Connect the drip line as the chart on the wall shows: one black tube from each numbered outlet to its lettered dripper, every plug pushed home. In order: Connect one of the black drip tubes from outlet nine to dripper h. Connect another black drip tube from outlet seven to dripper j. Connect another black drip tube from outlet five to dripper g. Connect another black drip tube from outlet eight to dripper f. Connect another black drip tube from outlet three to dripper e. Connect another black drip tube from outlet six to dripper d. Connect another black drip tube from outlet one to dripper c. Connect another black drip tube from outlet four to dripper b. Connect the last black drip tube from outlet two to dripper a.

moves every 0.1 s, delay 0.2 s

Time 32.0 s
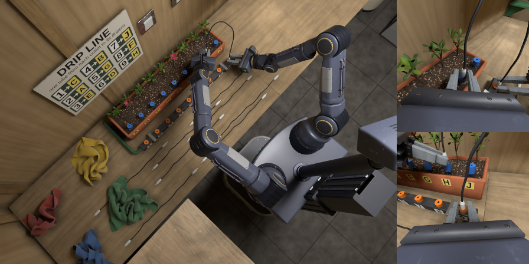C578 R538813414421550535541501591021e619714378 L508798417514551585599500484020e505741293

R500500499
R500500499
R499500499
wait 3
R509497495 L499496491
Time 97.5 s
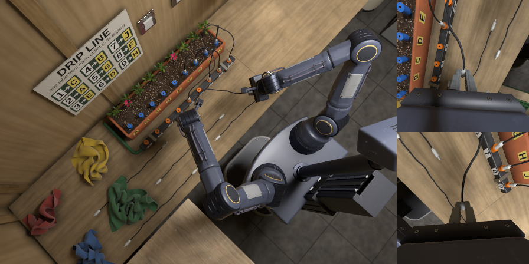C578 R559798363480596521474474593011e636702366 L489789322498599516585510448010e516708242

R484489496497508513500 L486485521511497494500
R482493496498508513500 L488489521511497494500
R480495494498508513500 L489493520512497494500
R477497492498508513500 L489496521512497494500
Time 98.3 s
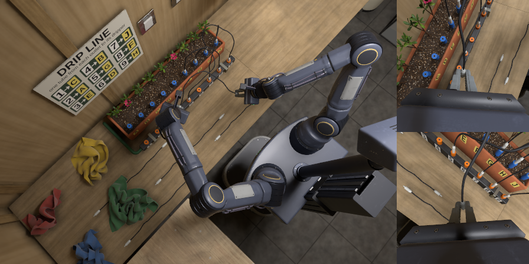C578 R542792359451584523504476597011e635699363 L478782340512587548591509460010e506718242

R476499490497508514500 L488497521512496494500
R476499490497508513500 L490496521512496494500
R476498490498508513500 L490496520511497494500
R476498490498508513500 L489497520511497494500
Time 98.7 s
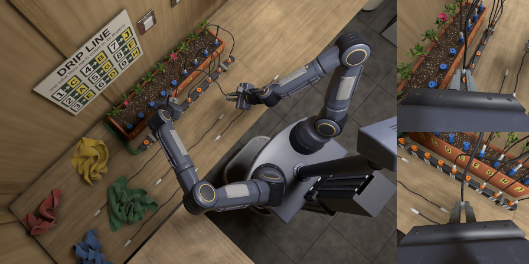C578 R532793355439574526520482596011e626701363 L472780349517576563594507466010e500725244

R475498489498507514500 L489497521512496494500
R475498489498507513500 L489497520512496494500
R474499490497507513500 L490498521511497495500
R470501488498506511500 L496503521509498496500
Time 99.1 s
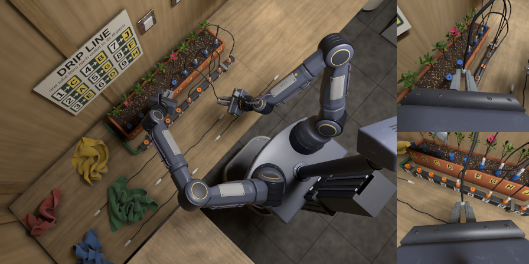C578 R521792350429563531532490594011e615705365 L467780358520563575596503471010e495734246

R468505485499505508500 L503509521506498497500
R466507482499504506500 L508514521504498498500
R466509481499503505500 L510516521502499499500
R467510483499502504500 L510517520502500499500
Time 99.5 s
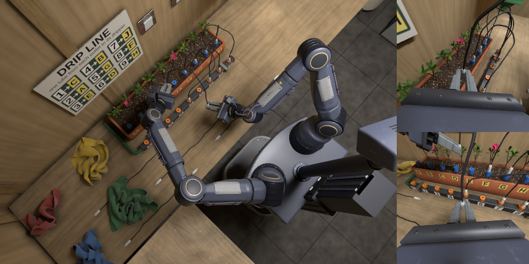C578 R508794345424554536541497591011e600712365 L466782367521553582597501475010e491742249

R470510486500501504500 L509518519
R478508490 L507518514
R486506493500500501500 L506514509
R494503497 L504508504
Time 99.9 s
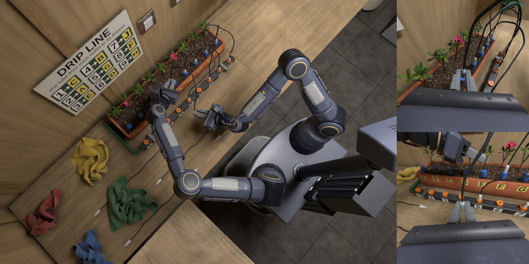C578 R494798338422550538544500590011e586721360 L469790375522551583597500475010e489748255

R499501499
hold
hold
hold
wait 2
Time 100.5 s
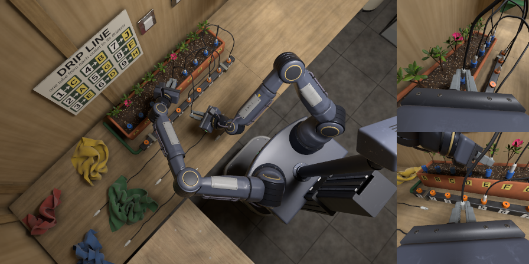C578 R491800337422550538544500590011e582724358 L470793377522551583597500475010e489750257

R502498500 L502499501
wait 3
L502500500
L503501500
L503502500
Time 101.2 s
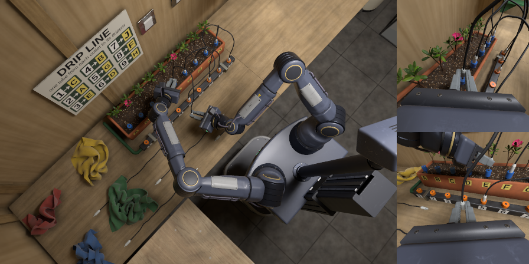C578 R491799337422550538544500590011e582724358 L470793377521551583597500475010e489750257

L503503500
L502504500
L502504500
L502505500500500500500
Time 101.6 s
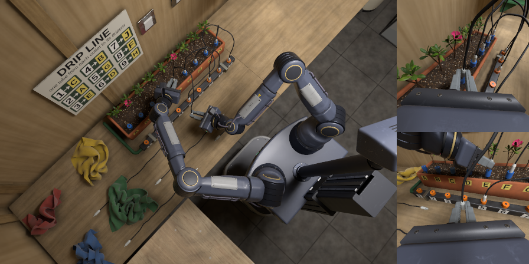C578 R491799337422550538544500590011e582724358 L470794377521551584597500475011e489750257

L502506500
L502507500
L502508500
R501499501 L502508500
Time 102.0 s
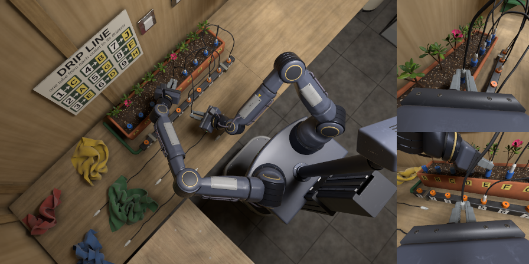C578 R491799337422550538544500590011e582724358 L470796377521550584597501476010e488751256

L502508500
hold
hold
hold
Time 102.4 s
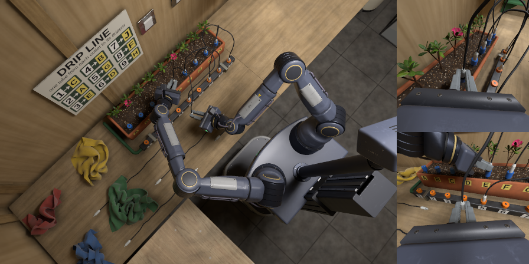C578 R491799337422550538544500590011e582724359 L470797377521549584597501476010e488753256

hold
L502503500
L502502500
L502501500
L502499500499500500500
L502498500
L502497500
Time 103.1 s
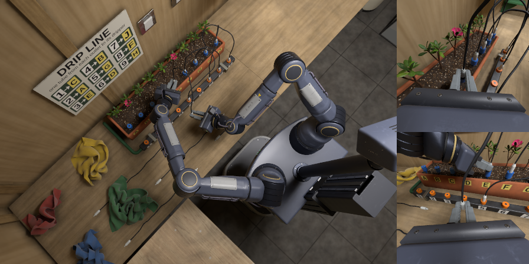C578 R491799337422550538544500590011e582724359 L470797377521550584597500476010e488752256

hold
hold
hold
hold
hold
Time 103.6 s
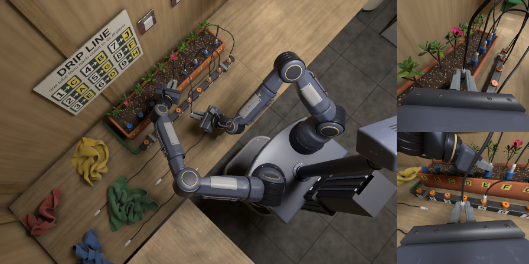C578 R491799337422550538544500590011e582724359 L470797377521551584597500476010e488752257

L502498500
L502498500500500500514
L502498500500500500507
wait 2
R501500500
hold
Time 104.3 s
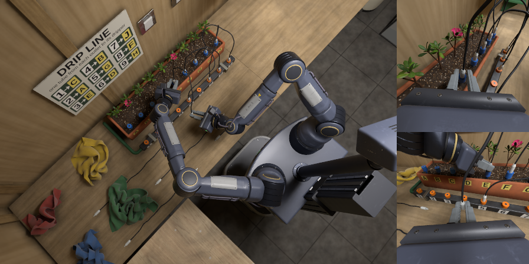C578 R491799337422550538544500590011e582724359 L471796377521551584597500476017e488751257

L501500500
hold
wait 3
L500497494
L498494487
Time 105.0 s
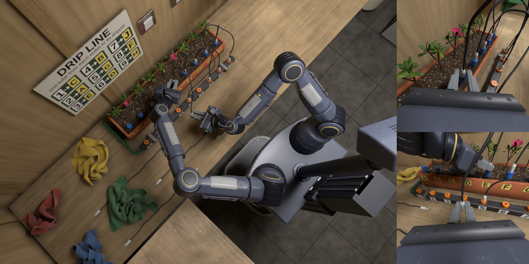C578 R491799337422550538544500590011e582724359 L470797377521551584597500476017e488752257

L496491479
R501498500 L495490474e500498477
R500498499 L492489471
R498499499 L490487469
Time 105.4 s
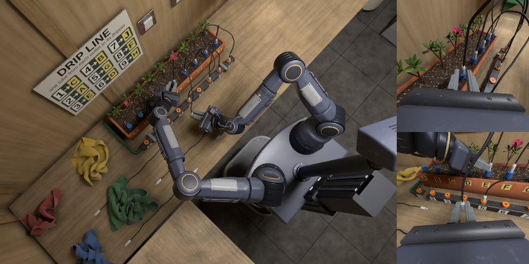C578 R491799337422550538544500590011e582724359 L469795372521551584597500476017e488750252

R497499499 L489486469
R497499499 L489486469
R497499498 L488485470
R497500498 L487485470
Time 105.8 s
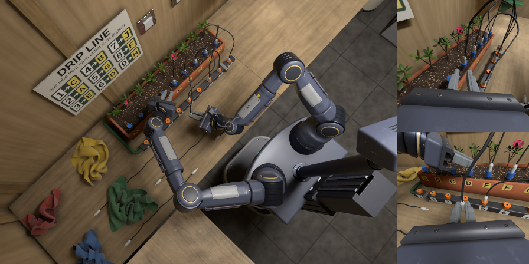C578 R490799337422550538544500590011e582724358 L465790359521551584597500476017e489748242

R496500499 L487486470
R496500499 L488487469
R494500498 L488488469
R491500498 L487489469
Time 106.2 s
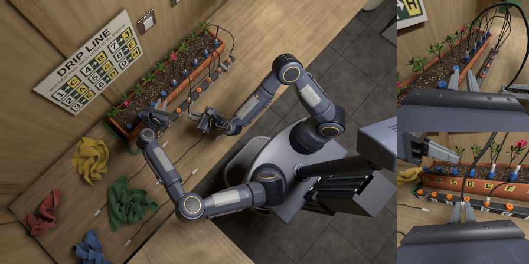C578 R488799336422550538544500590011e580725357 L459784347521551584597500476017e491745233

R484502497 L487494468
R478504496 L489500469
R475505495500500500500 L488503467
R473505496 L488503466
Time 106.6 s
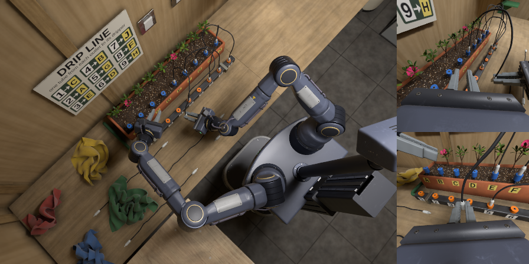C578 R483800335422550538544500590011e578727356 L453781333521551584597500476017e494744226

R474505495 L489503465
R476506496 L490504467
R478507497 L492504473
R480509499 L494503480
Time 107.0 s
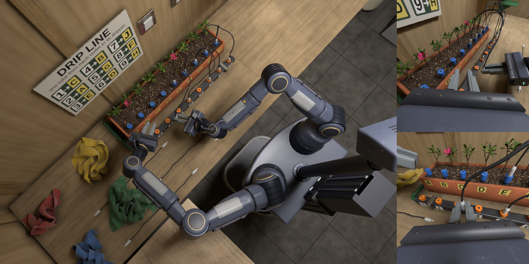C578 R472803334422550538545500590011e571733351 L447782319521551584597500476017e495745220

R485510501 L498501489
R489510502 L500500496
R495505501
hold
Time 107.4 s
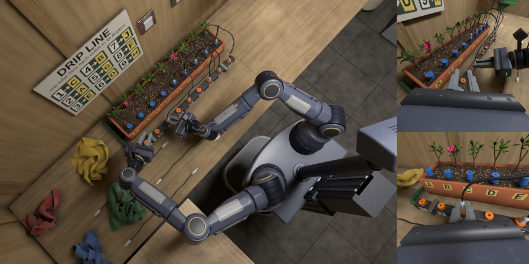C578 R463807333422550538545500590011e567740348 L444784310521551584597500476017e496747216

hold
R502499500
hold
hold
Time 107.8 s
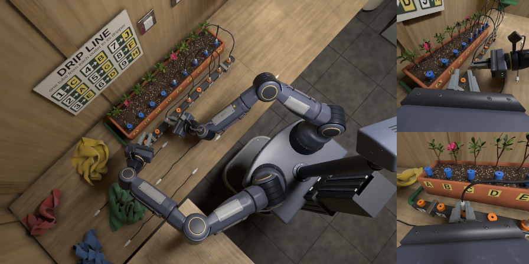C578 R461808333422550538544500590011e566742347 L444784310521551584597500476017e496747216

hold
R502499501
R503500501
R503502501
R502503501
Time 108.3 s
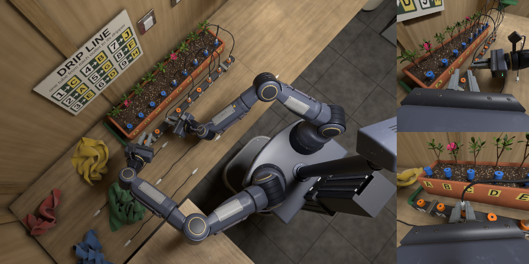C578 R461809334422550538544500590011e566742347 L444784310521551584597500476017e496747216

R502504501
R502504500
R502505500
R502506501
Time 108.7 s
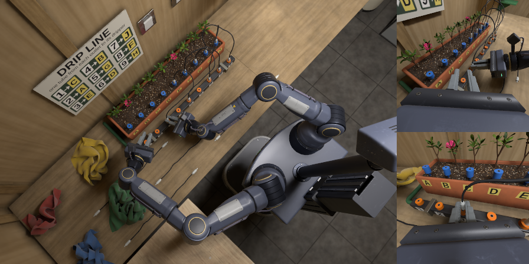C578 R461810334422550538544501590011e565742347 L444784310521551584597500476017e496747216

R502507501
R502507501
R502508501
R502508501
